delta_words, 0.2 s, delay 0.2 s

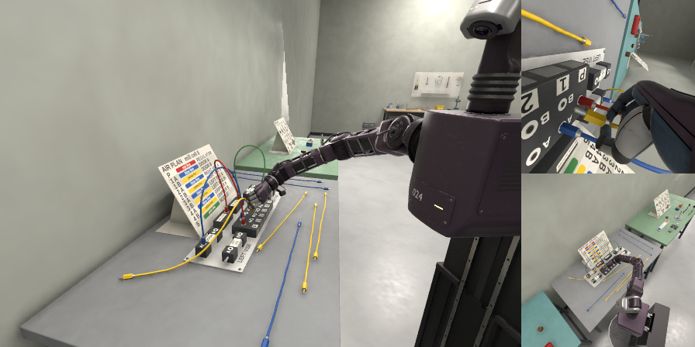R -44 438 919, -83 56 0, -1 0 -100, 0, tips 15 30 90, 16 45 92, 6 38 52, -8 37 46, -18 35 42. Base. Camera 541, 1 31 95, 100 -2 0

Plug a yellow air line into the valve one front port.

R left 11 down 17 near 7 tipleft 2t501512494i502489493m500500500r499500500l500500500 B500500500
